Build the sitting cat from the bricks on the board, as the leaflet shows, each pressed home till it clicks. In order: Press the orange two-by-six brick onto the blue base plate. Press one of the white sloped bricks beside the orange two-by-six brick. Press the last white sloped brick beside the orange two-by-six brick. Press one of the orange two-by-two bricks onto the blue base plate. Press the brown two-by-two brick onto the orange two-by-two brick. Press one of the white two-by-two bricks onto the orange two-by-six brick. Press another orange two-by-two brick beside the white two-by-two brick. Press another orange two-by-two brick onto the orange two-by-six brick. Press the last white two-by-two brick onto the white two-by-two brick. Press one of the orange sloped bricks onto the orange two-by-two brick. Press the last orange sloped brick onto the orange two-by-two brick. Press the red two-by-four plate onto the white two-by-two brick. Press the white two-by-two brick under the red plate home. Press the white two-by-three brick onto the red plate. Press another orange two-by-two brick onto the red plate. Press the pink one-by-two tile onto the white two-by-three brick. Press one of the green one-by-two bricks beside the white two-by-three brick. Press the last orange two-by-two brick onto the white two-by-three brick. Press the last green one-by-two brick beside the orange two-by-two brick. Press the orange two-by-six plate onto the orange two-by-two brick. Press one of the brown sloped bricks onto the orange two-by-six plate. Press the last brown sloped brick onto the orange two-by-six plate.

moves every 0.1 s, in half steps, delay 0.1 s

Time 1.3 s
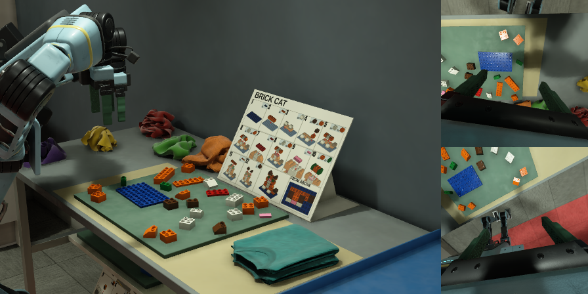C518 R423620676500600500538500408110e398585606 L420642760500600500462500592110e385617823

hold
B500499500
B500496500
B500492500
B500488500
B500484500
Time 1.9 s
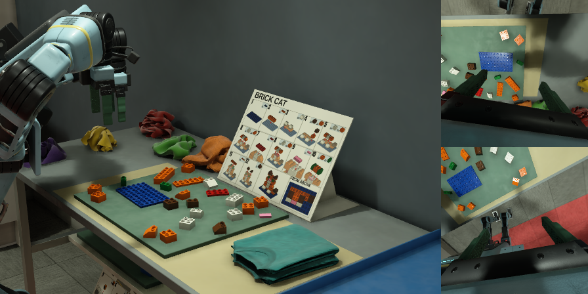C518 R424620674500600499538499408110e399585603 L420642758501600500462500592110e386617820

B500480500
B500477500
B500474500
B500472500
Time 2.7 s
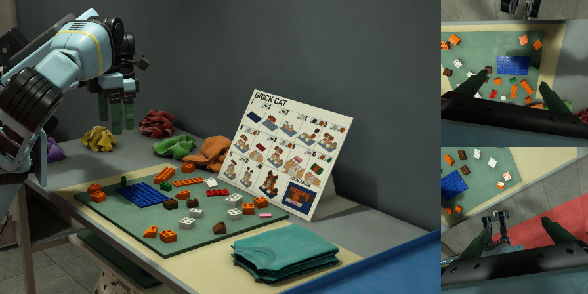C518 R433620652500600499538500408110e408585580 L429642737501600500462500592110e395617797

B500462500
B500462500
B500462500
B500463499
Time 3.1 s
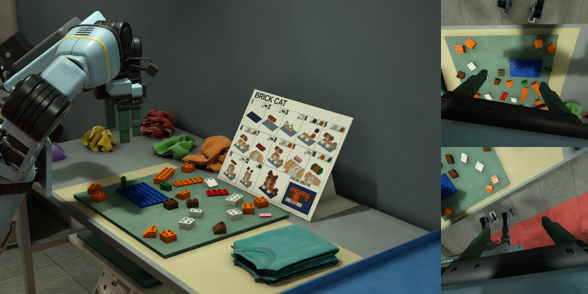C518 R438620639500600500538500407110e413585569 L435642723501600500462500592110e400617786

B500463499
B500464500
B500465500
B500467500
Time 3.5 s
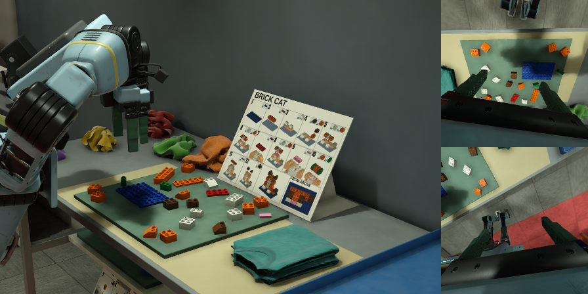C518 R445620622500600500538500407110e420585550 L442642706501600500462500592110e408617767

B500469500
B500473500
B500475500
B500478500
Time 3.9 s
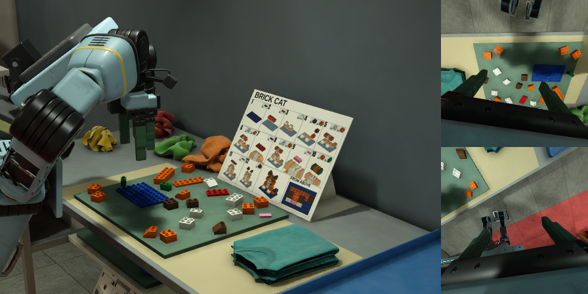C518 R450620610500600500538500407110e425585539 L447642694500600500462500592110e412617756

B500482500
B500486500
B500489500
B500493500
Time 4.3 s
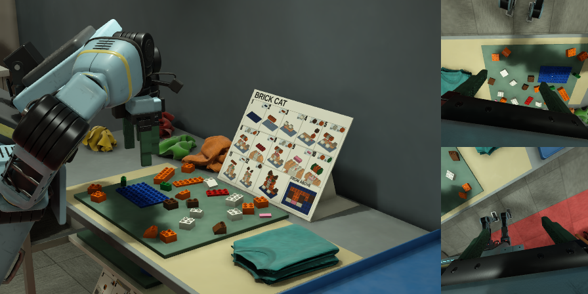C518 R453620603500600500538500407110e427585532 L449642687500600500462500592110e415617749

hold
hold
hold
L500500526500496500460e480484523
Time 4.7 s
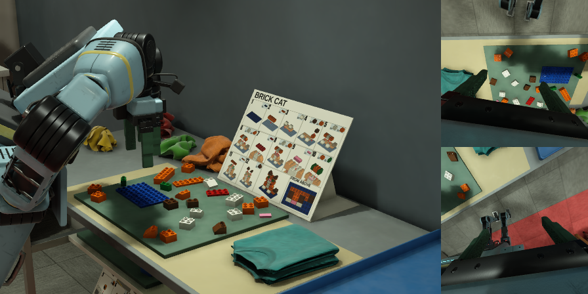C518 R453620602500600500538500407110e428585532 L450642686500600500462500592110e415617749

L500500554500492500460e456468547
L500500586500488500460e437460562
L500502606500482500460e425460567
L500506612498478500466e425472563
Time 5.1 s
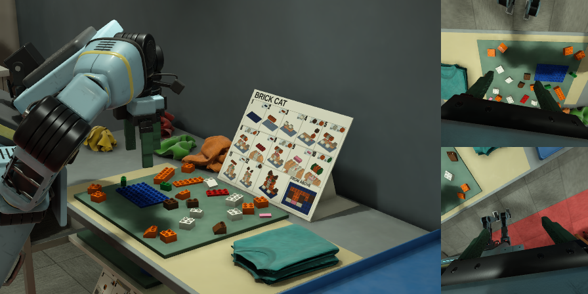C518 R453620602500600500538500407110e428585532 L450642697501600500457500590078e407611757

L500512612500476500500e436500557
L500516612500474500500e446518550
L500518610500472500500e448526546
L500522610500472500500e453524539
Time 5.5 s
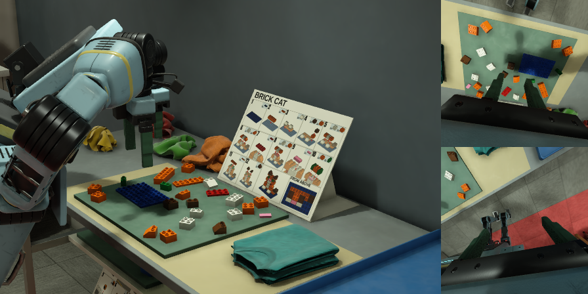C518 R453620602500600500538500407110e428585532 L450645725501600499439501579044e390611773

L500528608502472500500e455520533
L500532608502470500500
L498538604500470500500
L501546600500470500500
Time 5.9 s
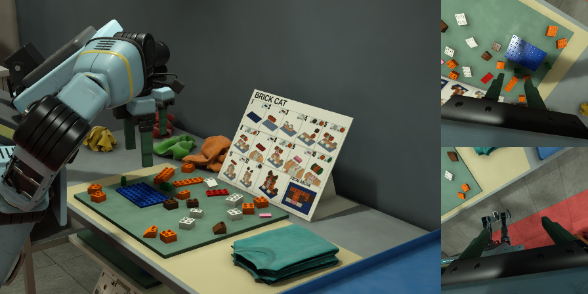C518 R453620602500600500538500407110e428585532 L450650746501600500425501566044e382615778

L503554594502472500500
L502564586502472500500
L500576578500474500500
L501586564500476500500e483532511
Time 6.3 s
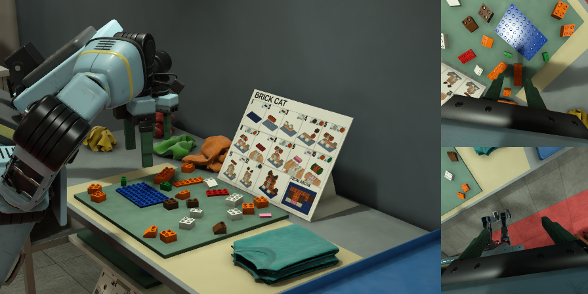C518 R453620602500600500538500407110e428585532 L450664769500600500411500546044e375624783

L504592550500478500500e489528507
L504586532502484500500e498534504
L503572516502488500500e496538504
L502550504e498524502
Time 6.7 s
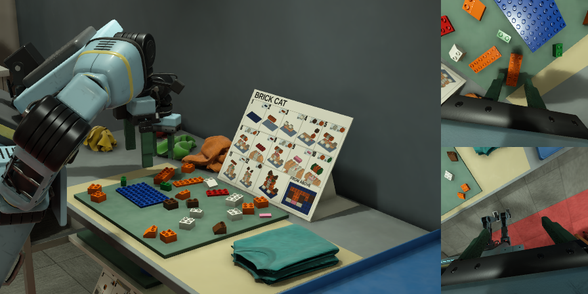C518 R453620602500600500538500407110e428585532 L450682778500600500406500534044e374630784

L498534500500496498500
L500516498
hold
hold
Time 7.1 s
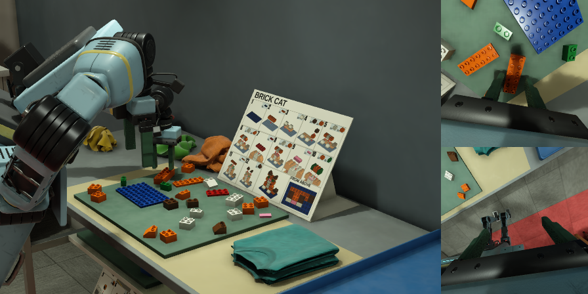C518 R453620602500600500538500407110e428585532 L450690779501600500405500530044e373633784

hold
hold
L500508502
L502520502
L502526502
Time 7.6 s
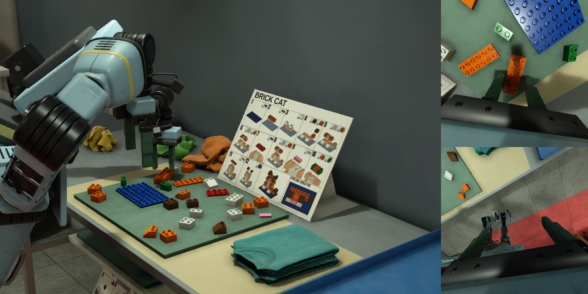C518 R453620602500600500538500407110e428585532 L451691779501600500405501530044e374634784

L502528500
L500520500
L500510500
L500504500
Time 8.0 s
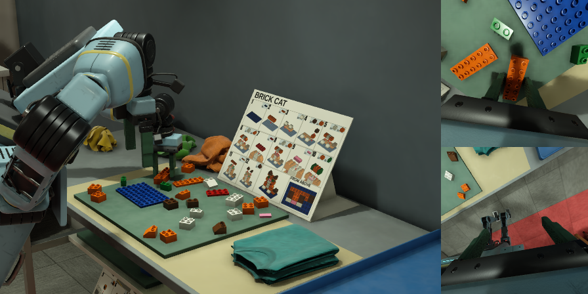C518 R453620602500600500538500407110e428585532 L451696779501600500405501530044e374636784

hold
L500500500500500500460
L500500500500500500460
L500500500500500500464
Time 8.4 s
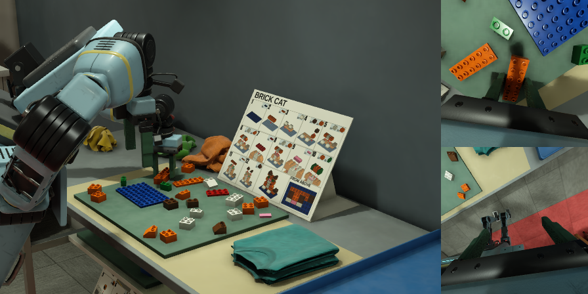C518 R453620602500600500538500407110e428585532 L451696779501600500405501530031e374636784

hold
hold
hold
L498480496500492502500
L493458487500482502500
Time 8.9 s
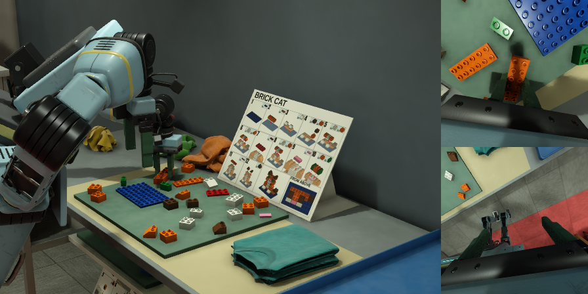C518 R453620602500600500538500407110e428585532 L451695779500600500404500528031e374635784

L485454463500464500500
L476466440500448500500
L469482432500438500500
L467494431500432500500e484494505
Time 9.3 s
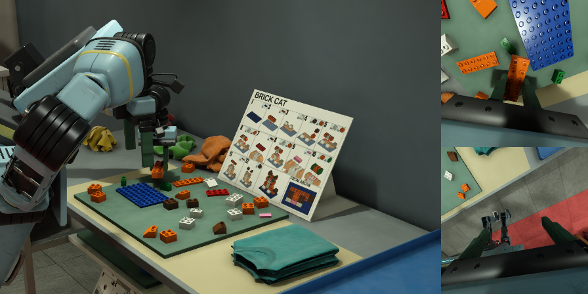C518 R453620602500600500538500407110e428585532 L446687768500600501400500492031e371633785

L467500429498432502500e488490503
L467504429498438502500
L474514444500454500500
L483524463500470500500
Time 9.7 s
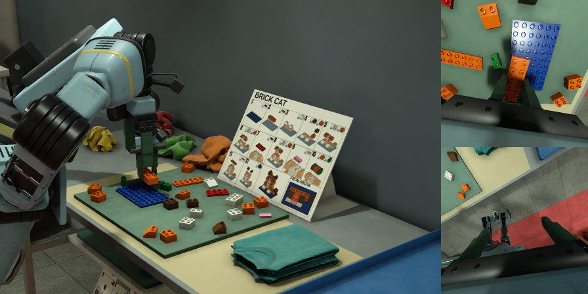C518 R453620602500600500538500407110e428584532 L439688753500600501413500451031e369632786

L493524481498484500500
L498518494
L500508500500500500500
hold
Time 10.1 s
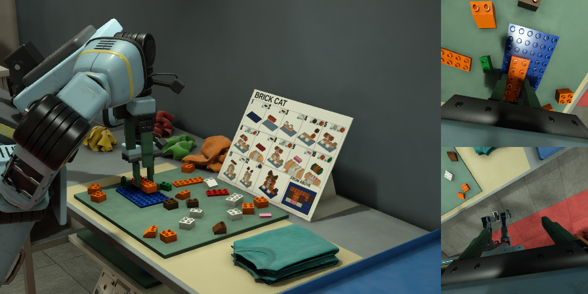C518 R453620602500600500538500407110e428584532 L438692751500600500417500444031e369634786

hold
L502504498
L502506498
L502508498
L500510500
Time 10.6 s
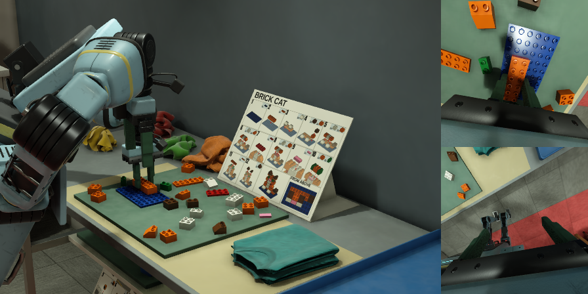C518 R453620602500600500538500407110e428584532 L439693751500600500417500445031e370634786

L500514500
L500518500
hold
hold
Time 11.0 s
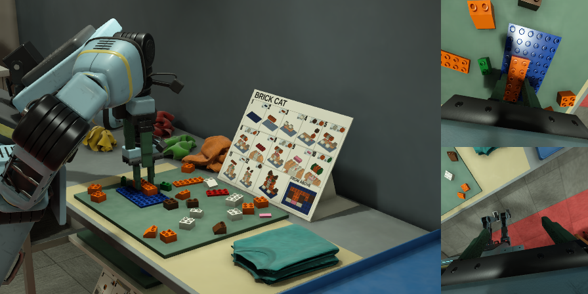C518 R453620602500600500538500407110e428584532 L439694750500600500417500445031e370634785

L500510500
L500504500500500502515
L500504500500500502510
hold
hold
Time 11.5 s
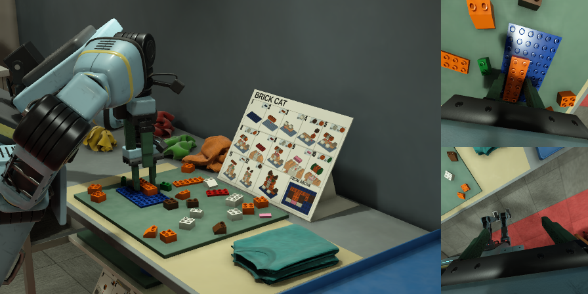C518 R453620602500600500538500407110e428584532 L439694750499600500417500445041e370635785

hold
L500498500
hold
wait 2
L500484500
